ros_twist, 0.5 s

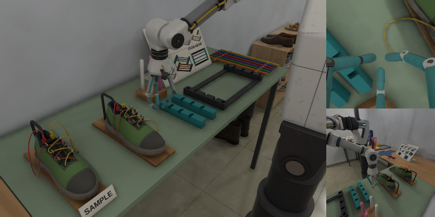R 523 -191 877, 2 -1 -100, 94 35 2, 20, tips 0 -15 199, 14 8 200, -15 9 199. Camera -10 487 1419, 51 -67 -54, -80 -61 1

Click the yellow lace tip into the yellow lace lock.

twist: {linear: {x: 0.022, y: 0.005, z: -0.002}, angular: {x: -0.03, y: -0.04, z: 0.71}}
gripper: {position: 0.020}
thumb: {thumb_x: 0.000, thumb_y: 0.000, thumb_z: 0.000}
index: {index_x: 0.000, index_y: 0.000, index_z: 0.000}
middle: {middle_x: 0.000, middle_y: 0.000, middle_z: 0.000}
